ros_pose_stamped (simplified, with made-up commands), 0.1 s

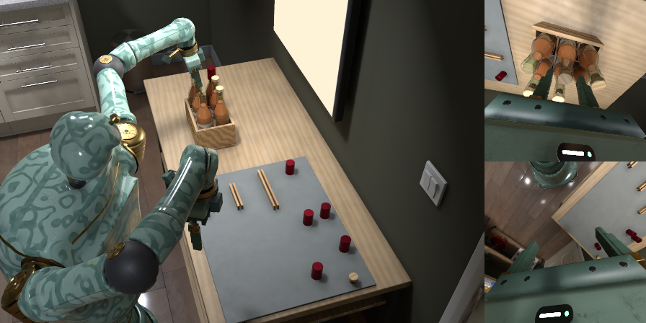R 346 45 1180, 0 0 -100, 0 100 0, 110. L 100 763 1079, 15 8 -99, -50 86 -1, 46. Base. Camera 632 -703 2161, -18 70 -69, 97 23 -1
right_pose: {position: {x: 0.3460, y: 0.0451, z: 1.1804}, orientation: {x: 0.000, y: 1.000, z: 0.000, w: 0.000}}
right_gripper: {position: 0.1100}
left_pose: {position: {x: 0.0996, y: 0.7626, z: 1.0790}, orientation: {x: -0.259, y: 0.962, z: 0.019, w: 0.084}}
left_gripper: {position: 0.0455}
base: {forward: 0.0000, left: 0.0000, turn_left: 0.000}

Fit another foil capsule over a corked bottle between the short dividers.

right_pose: {position: {x: 0.3459, y: 0.0449, z: 1.1804}, orientation: {x: 0.000, y: 1.000, z: 0.000, w: 0.000}}
left_pose: {position: {x: 0.0999, y: 0.7619, z: 1.0855}, orientation: {x: -0.259, y: 0.962, z: 0.020, w: 0.084}}
base: {forward: 0.0001, left: -0.0001, turn_left: 0.000}
